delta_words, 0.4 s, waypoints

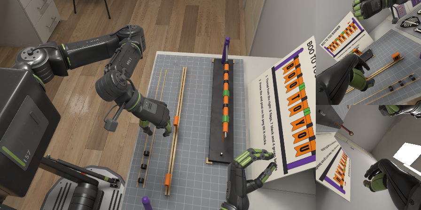R 220 606 256, 91 -11 40, -42 -27 87, 6, tips 15 36 124, 21 58 125, 4 58 125, -13 58 122, -28 60 109. L -52 697 400, 1 100 0, -99 1 16, 17, tips 15 -24 124, 15 -70 125, 6 -43 74, -10 -40 66, -21 -39 59. Base. Camera 844, -6 81 59, 100 7 0

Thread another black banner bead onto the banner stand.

R right 0 tipaway 0 open 1i500500500m500499501r500500500l500501500 L left 50 down 60 near 10 tipleft 1 close 1t500500500m500500500r500500500l500500500 B500500500
